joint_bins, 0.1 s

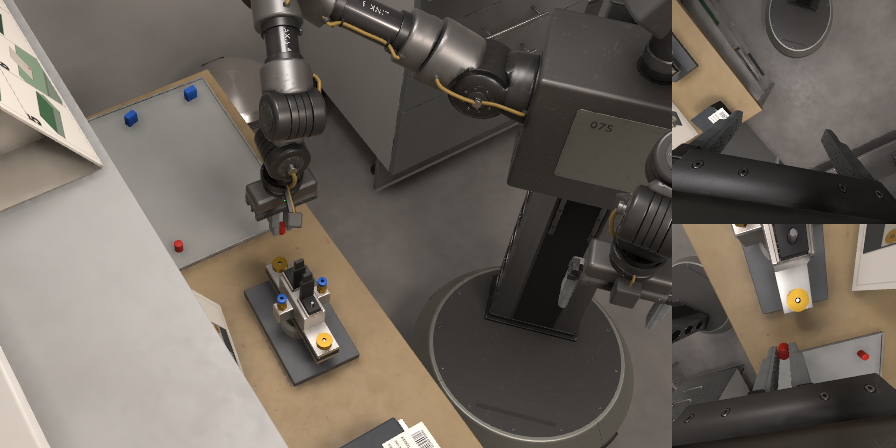R joints 6 113 -16 129 -69 11 -96, 296 -537 106, 0 -1 -100, 68 -73 0, 15. L joints 150 -7 -124 89 -46 60 -168, 457 -21 342, 0 0 -100, 0 100 0, 110. Torso joints 704. Base. Camera 1225 -267 1502, -56 -11 -82, -25 97 5

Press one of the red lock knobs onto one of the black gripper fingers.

108 138 150 131 135 133 144 16 128 127 128 127 128 128 128 255 128 128 128 128
